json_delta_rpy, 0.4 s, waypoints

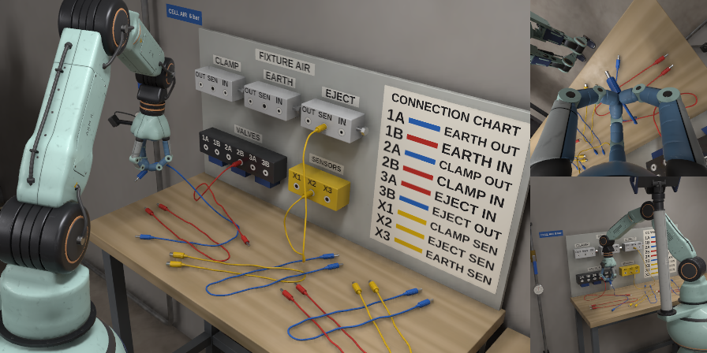R 390 289 195, -16 4 -99, 96 22 -14, 2, tips 0 -8 131, 9 4 132, -9 1 132. Base. Camera -397 -860 880, 64 61 -46, 69 -72 0

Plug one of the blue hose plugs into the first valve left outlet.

{"arm": {"position": {"x": 12.8, "y": 17.0, "z": 13.7}, "rotation": {"roll": -13.7, "pitch": -10.4, "yaw": 40.0}, "grip": 0.00, "thumb": {"thumb_x": 0.0, "thumb_y": 3.4, "thumb_z": -2.4}, "index": {"index_x": -9.0, "index_y": -4.1, "index_z": -6.0}, "middle": {"middle_x": 11.4, "middle_y": -2.7, "middle_z": -7.0}}, "base": {"forward": 0.2, "left": 0.0, "turn_left": 0.0}}
